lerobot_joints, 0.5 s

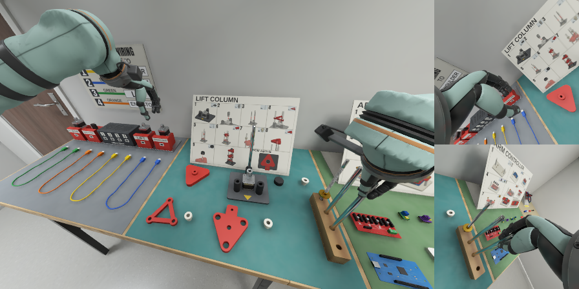R joints 135 71 -100 129 -131 130 -88, 423 -220 198, 0 0 -100, 46 -89 0, 0, tips 14 36 104, 21 50 106, 5 46 104. L joints 106 88 -62 105 119 -102 79, 532 304 291, 0 0 -100, -100 -7 0, 33, tips 13 -17 105, 20 -62 106, 5 -62 106. Torso joints 184. Base. Camera 191 21 463, 77 20 -60, 22 -97 -5
{"right_j1.pos": 135.0, "right_j2.pos": 71.2, "right_j3.pos": -100.2, "right_j4.pos": 128.6, "right_j5.pos": -130.9, "right_j6.pos": 129.9, "right_j7.pos": -87.9, "right_grip.pos": 0, "right_thumb_x.pos": 13.8, "right_thumb_y.pos": 36.1, "right_thumb_z.pos": 103.9, "right_index_x.pos": 21.0, "right_index_y.pos": 49.7, "right_index_z.pos": 106.1, "right_middle_x.pos": 5.1, "right_middle_y.pos": 45.5, "right_middle_z.pos": 104.5, "left_j1.pos": 106.3, "left_j2.pos": 88.3, "left_j3.pos": -61.8, "left_j4.pos": 104.7, "left_j5.pos": 118.8, "left_j6.pos": -102.3, "left_j7.pos": 78.6, "left_grip.pos": 41, "left_thumb_x.pos": 12.6, "left_thumb_y.pos": -16.8, "left_thumb_z.pos": 104.6, "left_index_x.pos": 19.9, "left_index_y.pos": -61.8, "left_index_z.pos": 105.7, "left_middle_x.pos": 5.3, "left_middle_y.pos": -62.3, "left_middle_z.pos": 105.8, "t1.pos": 183.9, "forward.pos": 0.0, "left.pos": 0.0, "turn_left.pos": 0.0}

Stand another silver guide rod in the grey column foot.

{"right_j1.pos": 138.2, "right_j2.pos": 71.5, "right_j3.pos": -100.6, "right_j4.pos": 126.9, "right_j5.pos": -129.8, "right_j6.pos": 131.6, "right_j7.pos": -91.3, "right_grip.pos": 0, "right_thumb_x.pos": 15.9, "right_thumb_y.pos": 47.6, "right_thumb_z.pos": 99.4, "right_index_x.pos": 18.9, "right_index_y.pos": 41.6, "right_index_z.pos": 103.5, "right_middle_x.pos": 5.9, "right_middle_y.pos": 45.1, "right_middle_z.pos": 104.4, "left_j1.pos": 106.3, "left_j2.pos": 88.4, "left_j3.pos": -61.8, "left_j4.pos": 104.8, "left_j5.pos": 118.8, "left_j6.pos": -102.3, "left_j7.pos": 78.6, "left_grip.pos": 40, "left_thumb_x.pos": 12.7, "left_thumb_y.pos": -16.9, "left_thumb_z.pos": 104.6, "left_index_x.pos": 19.9, "left_index_y.pos": -61.9, "left_index_z.pos": 105.7, "left_middle_x.pos": 5.2, "left_middle_y.pos": -62.4, "left_middle_z.pos": 105.8, "t1.pos": 183.9, "forward.pos": 0.3, "left.pos": 0.1, "turn_left.pos": 0.0}
